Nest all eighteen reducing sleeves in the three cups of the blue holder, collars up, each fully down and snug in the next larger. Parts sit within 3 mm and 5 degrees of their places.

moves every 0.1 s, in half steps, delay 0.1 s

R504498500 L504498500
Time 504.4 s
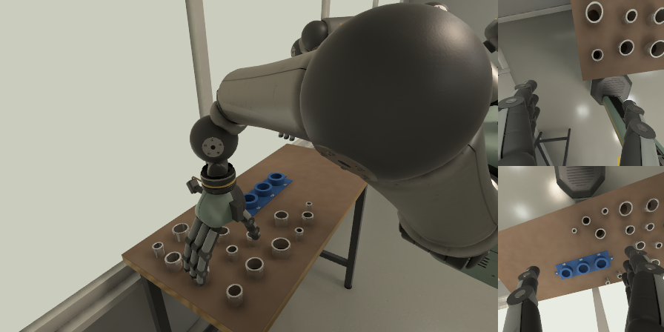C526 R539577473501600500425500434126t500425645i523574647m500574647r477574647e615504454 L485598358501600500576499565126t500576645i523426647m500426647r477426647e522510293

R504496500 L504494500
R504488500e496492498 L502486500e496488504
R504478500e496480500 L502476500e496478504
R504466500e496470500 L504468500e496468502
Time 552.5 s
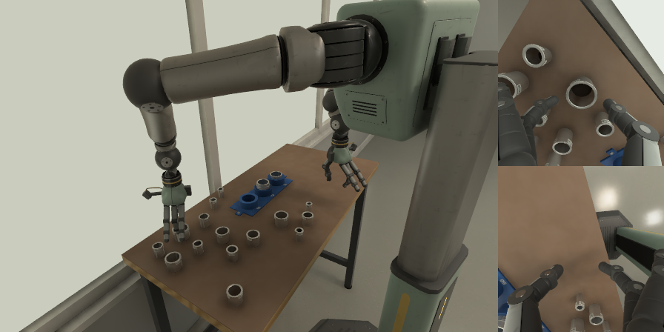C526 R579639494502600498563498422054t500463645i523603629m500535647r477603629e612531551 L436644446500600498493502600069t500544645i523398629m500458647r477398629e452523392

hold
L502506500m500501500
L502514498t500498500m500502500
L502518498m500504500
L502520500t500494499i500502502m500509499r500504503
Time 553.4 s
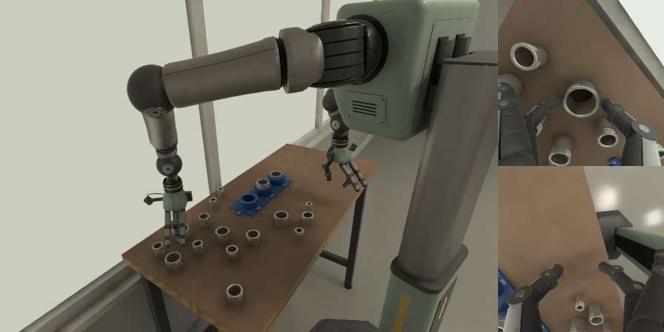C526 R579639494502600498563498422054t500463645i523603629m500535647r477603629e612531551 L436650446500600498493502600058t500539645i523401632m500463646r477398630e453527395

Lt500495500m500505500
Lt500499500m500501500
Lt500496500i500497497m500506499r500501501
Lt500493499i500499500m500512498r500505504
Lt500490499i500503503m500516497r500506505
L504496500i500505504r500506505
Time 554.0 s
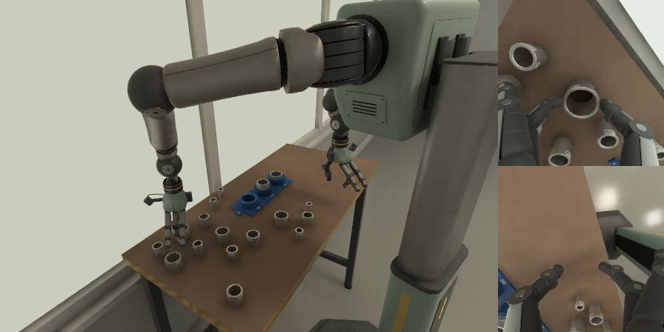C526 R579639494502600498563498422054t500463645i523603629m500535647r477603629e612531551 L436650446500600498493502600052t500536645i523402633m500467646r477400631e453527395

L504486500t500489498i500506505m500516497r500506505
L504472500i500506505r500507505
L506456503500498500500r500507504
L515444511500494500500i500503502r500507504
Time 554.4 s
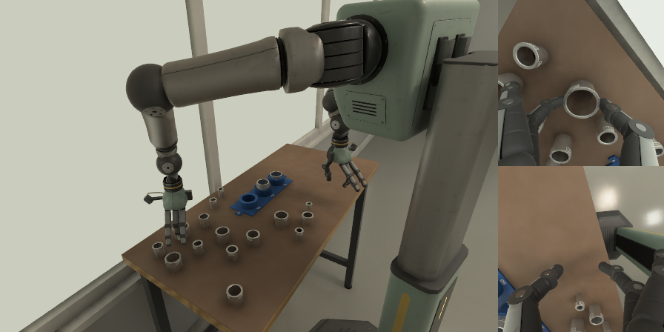C526 R579639494502600498563498422054t500463645i523603629m500535647r477603629e612531551 L436647446500600498493502600051t500536645i523409638m500467647r477408637e452524392

L537450524498490500500r500507504
L556462541498484500500r500507504
L572476555500480500500i500499499r500507504e500496542
L581486562500476500500r500507503e503502550
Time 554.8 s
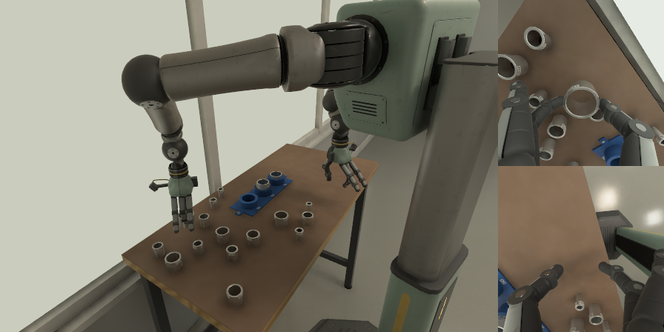C526 R579639494502600498563498422054t500463645i523603629m500535647r477603629e612530551 L445638452500600498483502599051t500536645i523413641m500467647r477416642e452521396

L583490562500476500500e504506560
L585492562500474500500e506510564
L585490562500474500500
L583488562500476500500
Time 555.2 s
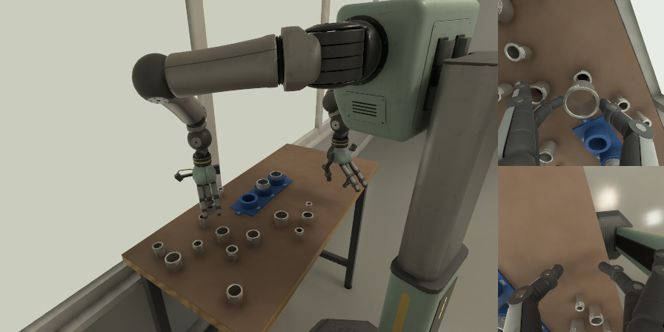C526 R579639494502600498563498422054t500463645i523603629m500535647r477603629e612531551 L463636466500600498465502594051t500536645i523416643m500467647r477422645e454523408

L585490562500476500500
L587492562500476500500
L580494560500476500500
L576494557500476500500
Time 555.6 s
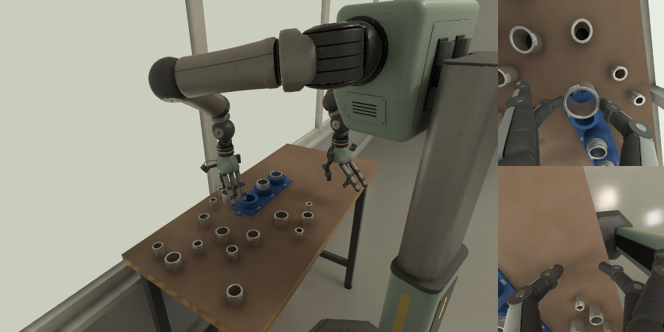C526 R579639494502600498563498422054t500463645i523603629m500535647r477603629e611531551 L481634479501600498448502586051t500536645i523416643m500467647r477422645e458527423

L565500548502480500500
L548506535502486500500
L530512519500492500500
L513514507
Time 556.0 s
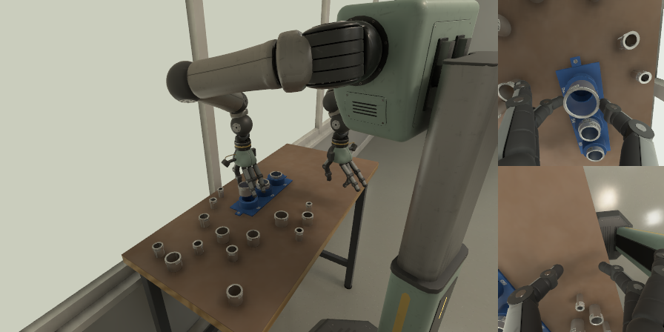C526 R579639495501600498563498422054t500463645i523603629m500535647r477603629e612531551 L494635489501600498437502578051t500536645i523416643m500467647r477422645e463530432

L502510500
hold
hold
hold
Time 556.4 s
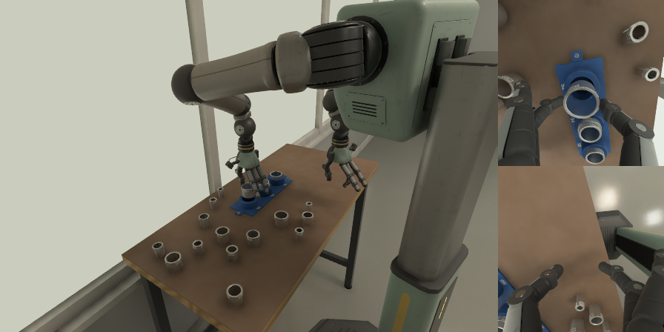C526 R579639494502600498563498422054t500463645i523603629m500535647r477603629e612531551 L494638490501600498437502578051t500536645i523416643m500467647r477422645e464531433

hold
hold
hold
L500498496
hold
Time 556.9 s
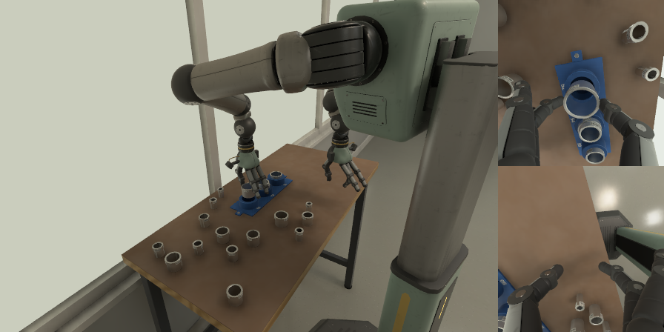C526 R579639494501600498563498422054t500463645i523603629m500535647r477603629e612531551 L494638490501600498437502578051t500536645i523416643m500467647r477422645e464531433

hold
hold
L502502498
L500508498
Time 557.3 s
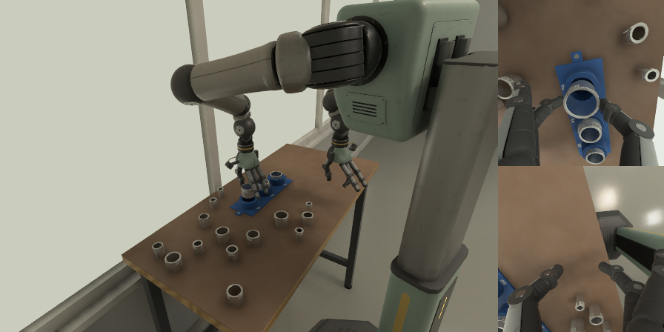C526 R579639494501600498563498422054t500463645i523603629m500535647r477603629e612531551 L494638489501600498437502578051t500536645i523416643m500467647r477422645e464532433

L500512498
L502512498
L502512498
L500512498
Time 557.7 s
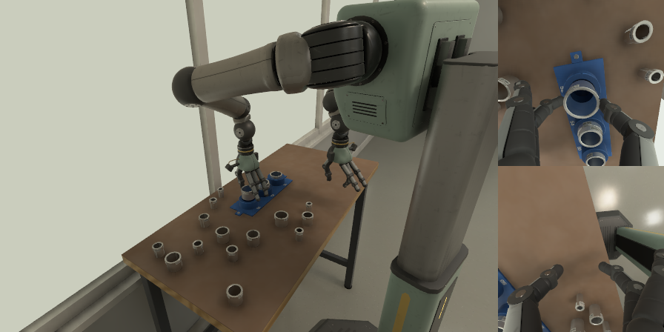C526 R579639494501600498563498422054t500463645i523603629m500535647r477603629e612531551 L494641489501600498437502578051t500536645i523416643m500467647r477422645e464533433

L500514498
L502516498
L502516498e507506505
L502516496e507504505
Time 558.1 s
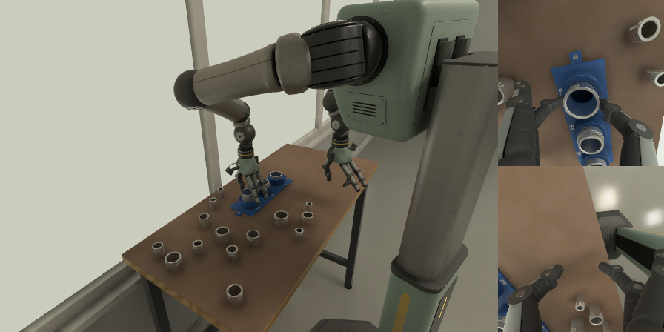C526 R579639494501600498563498422054t500463645i523603629m500535647r477603629e612531551 L494645489501600498437502578051t500536645i523416643m500467647r477422645e465535434

L502514498
L502510498
L502504498
hold
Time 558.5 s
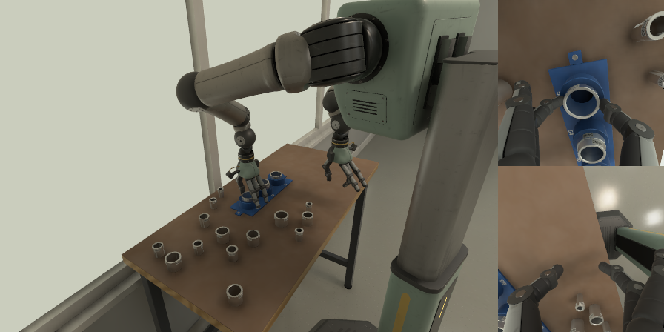C526 R579639494501600498563498422054t500463645i523603629m500535647r477603629e612530551 L494647489501600498437502578051t500536645i523416643m500467647r477422645e466536434

hold
R493500491 Lt500495499i500498499m500508498
R484500480 L500502498t500499500i500499500m500500501
R468500461 Lt500501500m500499500
R452500447
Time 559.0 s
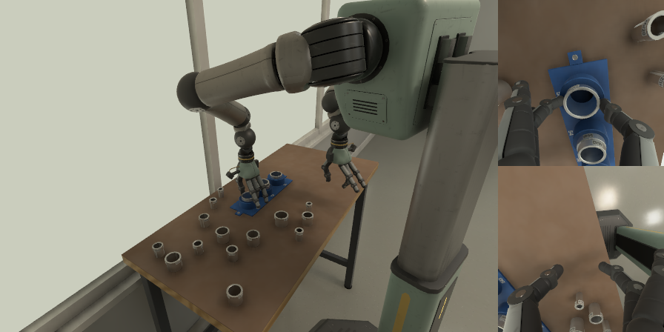C526 R577639492501600498563498422054t500463645i523603629m500535647r477603629e605532549 L494648489501600498437502578052t500537645i523416643m500467647r477422645e466536434

R441502434 Lt500501500i500501500m500499500
R434502426e400520446 L502500496t500501500i500499500m500498500r500498499
R432502422e401516440 L502490496t500505500i500497498m500493500r500494497
R434502424 L500478496t500503500i500493496m500495501r500490495
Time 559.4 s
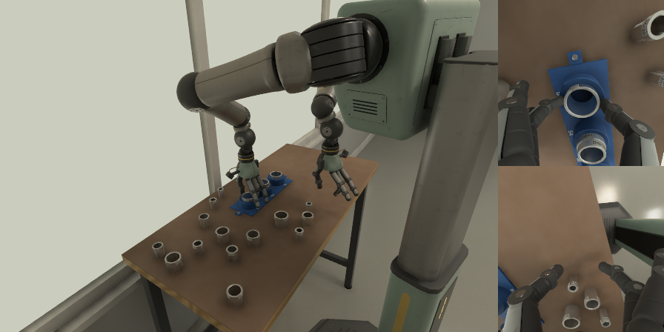C526 R563640477502600498563498422054t500463645i523603629m500535647r477603629e584537538 L494647489501600498437502578055t500538645i523416643m500466646r477422644e466536434

R434502426 L499466490500510500500t500503500i500492495m500497500r500490495
R439504430 L494462479500520500500t500499500i500489492r500487492
R448506439 L483472453500530500500t500499500i500490492m500501500r500487492
R461510454 L473486428500536500500r500489492
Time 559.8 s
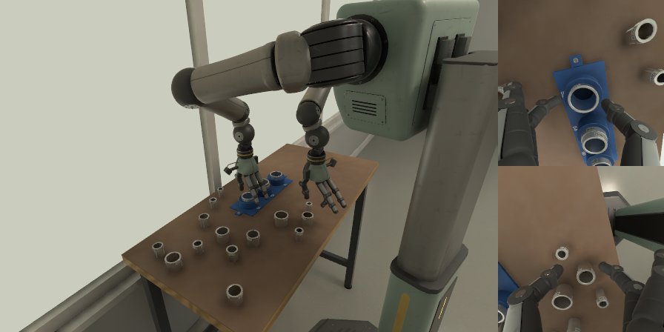C526 R549641462502600498563497422054t500463645i523603629m500535647r477603629e570541525 L492641486501600498445502584061t500540645i523406637m500462647r477408637e462531429

R475514472 L465494413500538500500i500493494r500493494
R491514487500498502500 L462500407500538500500i500493494r500497497
R500508496 L462500405500536500500i500496497r500498498e476478420
R504504500 L464500405500536500500i500496496
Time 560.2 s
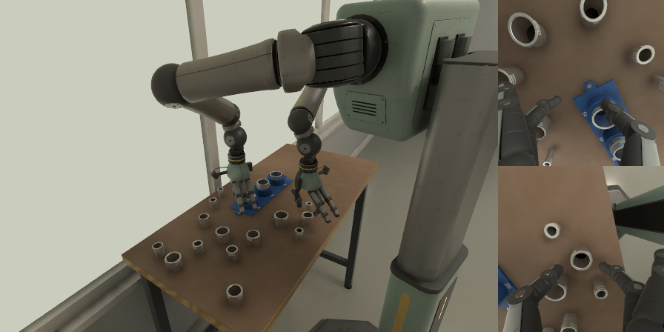C526 R544644456502600498563498423054t500463645i523603629m500535647r477603629e567543520 L484640467500600498471502596060t500540645i523400631m500462647r477402633e455527411

L464500405500538500500i500498498
L465502409498538500500r500498498
L470506423498538500500
L476510438500538500500
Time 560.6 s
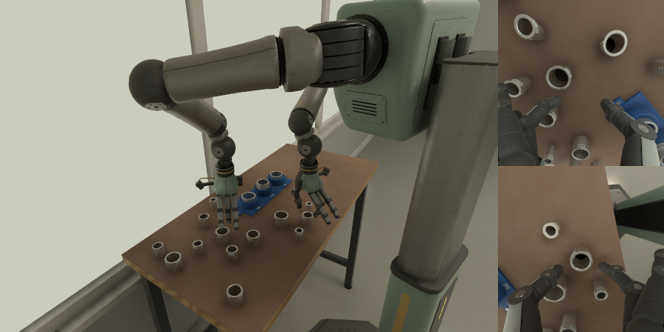C526 R544644456501600498563498423054t500463645i523603629m500535647r477603629e567543520 L475641447500600498499502600060t500540645i523397629m500462647r477404635e452524392

L486512463500538500500
L496514484500536500500e503512486
L502510496498522500500r500495496e502514496
Le502512502
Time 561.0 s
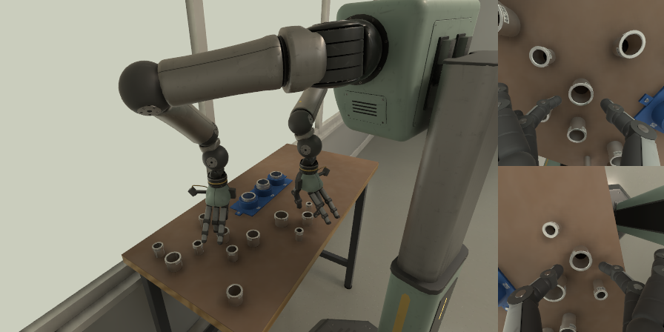C526 R544644456501600498563498423054t500463645i523603629m500535647r477603629e567543521 L472644440500600498526502597060t500540645i523397629m500462647r477405635e453525387

hold
Lr500496496
Lr500497497
Lr500497497
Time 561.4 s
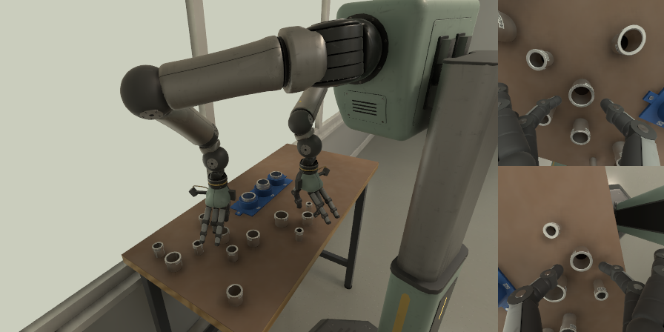C526 R544644456501600498563498423054t500463645i523603629m500535647r477603629e567543520 L472644440499600498527502596060t500540645i523397629m500462647r477401632e453526387

hold
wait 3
R504500504 L504498500
R506500503
hold
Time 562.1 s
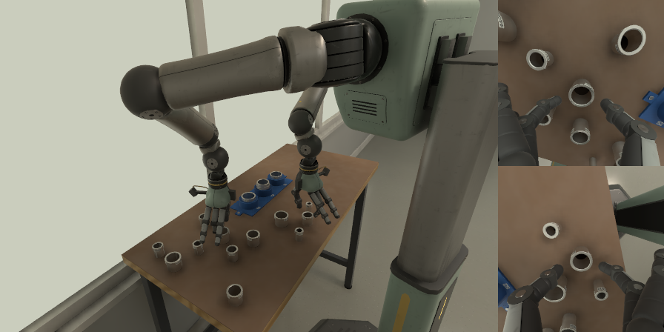C526 R544645457501600498563498423054t500463645i523603629m500535647r477603629e568543521 L472644440499600498527502596060t500540645i523397629m500462647r477401632e453526387

hold
L502506500m500501500
R502498500 L502514498t500498500i500501501m500504500r500497497
L502520498t500494500i500504503m500509499r500499499
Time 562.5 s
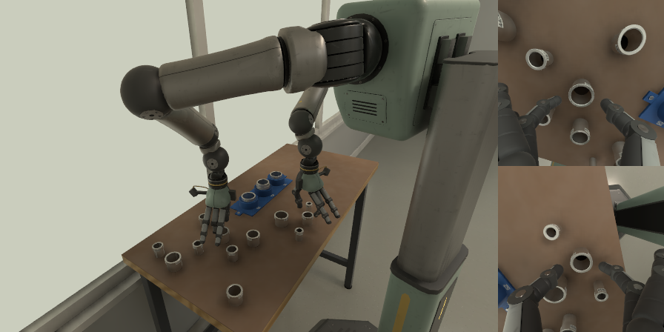C526 R544645457501600498563498423054t500463645i523603629m500535647r477603629e568543521 L472646440499600498527502596060t500540645i523397629m500462647r477401632e453527387

L502520498t500497500i500500499m500502500r500497497
L502516500t500495500i500499499m500503500
L502510500t500495500m500505500
Lt500495500m500505500
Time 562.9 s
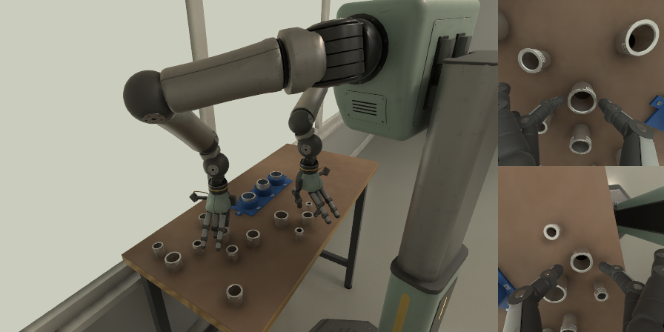C526 R544644457501600498563498423054t500463645i523603629m500535647r477603629e568543521 L472650440500600498527502596050t500536645i523398629m500468647r477402633e453529389

Lt500495500m500505500
Lt500495500m500505500
Lt500499500m500502500
Lt500495499i500502502m500507498r500497497
Lt500492498i500506505m500513497r500501500
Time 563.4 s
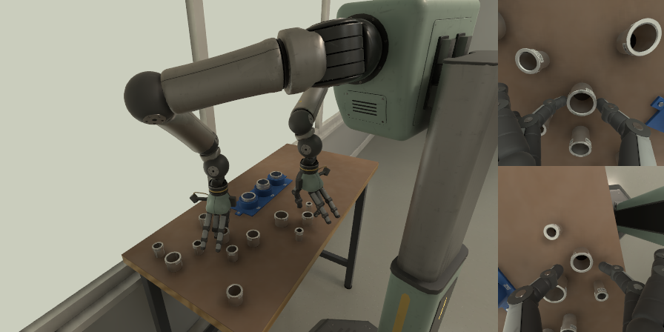C526 R544644457501600498563498423054t500463645i523603629m500535647r477603629e568543521 L472650440499600498527502596042t500532645i523398629m500472647r477402633e453529389

Lt500490497i500506505m500515495r500504503
L502496500i500506505m500514496r500505504
L502484500t500489498i500506505m500515496r500503502
L504470502i500507505r500502501
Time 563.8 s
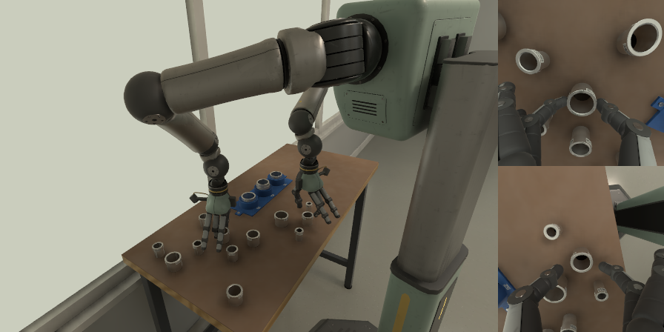C526 R544644457501600498563498423054t500463645i523603629m500535647r477603629e568543521 L472649440499600498527502596040t500531645i523405635m500473646r477409639e453528388

L509452509500498500500i500507505r500502501
L514442521500492500500i500507504r500504503
L527448548500482500500i500507504r500505503
L540462572500472500500e497490573
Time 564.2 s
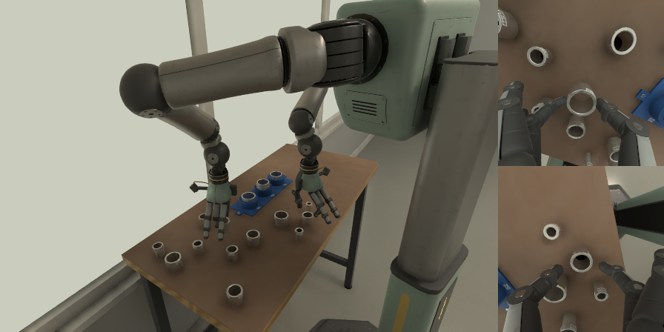C526 R544644457501600498563498423054t500463645i523603629m500535647r477603629e568543521 L475639445500600498520502598040t500531645i523413641m500473646r477412641e453524390

L545474588500466500500i500506503m500516496r500501500
L550482595500464500500i500505503r500501501
L554486599500462500500i500505502r500503501
L554486597500462502500r500502501
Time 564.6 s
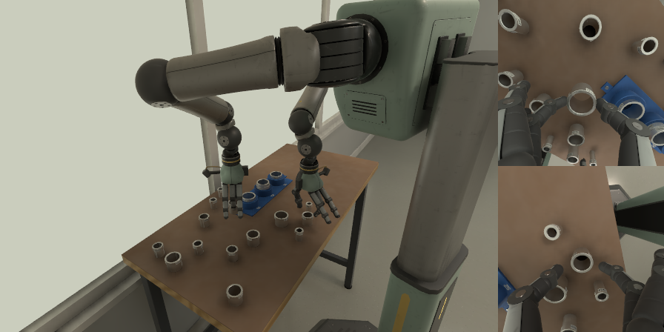C526 R544644457501600498563498423054t500463645i523603629m500535647r477603629e568543521 L485635465500600498493502600040t500531645i523419644m500473647r477415643e455526411

L552486593500464502500i500502501r500500499
L552486595500464500500i500501501r500502501
L552486595500462500500e542506594
L552486593502462500500r500504502
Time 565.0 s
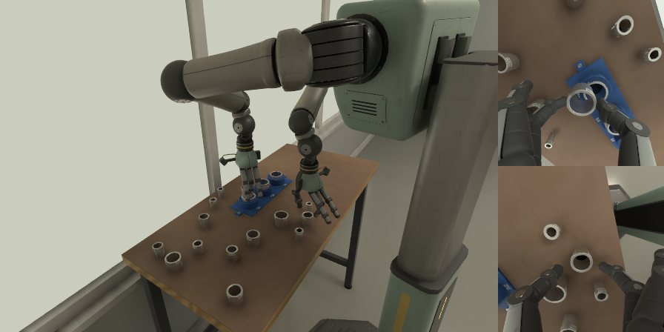C526 R544644457501600498563498423054t500463645i523603629m500535647r477603629e568543521 L496632486501600497466503594040t500531645i523421645m500473647r477418644e462528431

L552484597502462502500
L549488587500466502500
L544494578500470500500
L534500561502476500500i500500499r500502500
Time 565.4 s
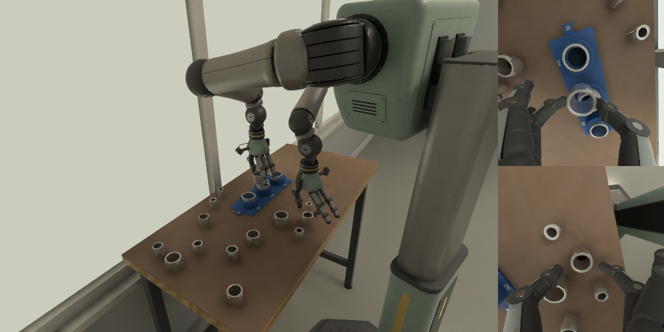C526 R544644457501600498563498423054t500463645i523603629m500535647r477603629e567543521 L507630505501600498442503582040t500531645i523422645m500473647r477421645e474530448

L520506534502486500500
L509512513
L504510502
hold
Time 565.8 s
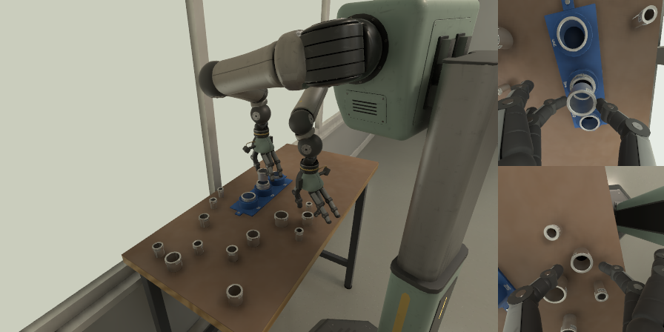C526 R544644457501600498563498423054t500463645i523603629m500535647r477603629e567543521 L509633510502600498437502578040t500531645i523422645m500473647r477423645e478532452

L500498498500498502500
L502498500
L502498500500500500500
hold
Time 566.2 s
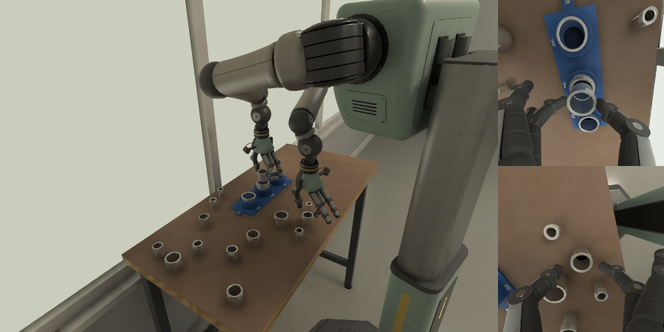C526 R544644457501600498563498423054t500463645i523603629m500535647r477603629e567543521 L509633511501600498437502577040t500531645i523422645m500473647r477423645e478532452

hold
hold
hold
hold
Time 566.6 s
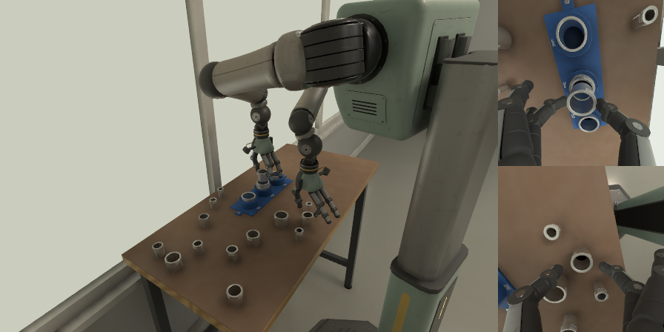C526 R544644457501600498563498423054t500463645i523603629m500535647r477603629e568543521 L509633510501600498437502577040t500531645i523422645m500473647r477423645e478532452

L504498498
hold
L502498498
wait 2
R502500498 L502500500
R502504498 L502504500498500500500
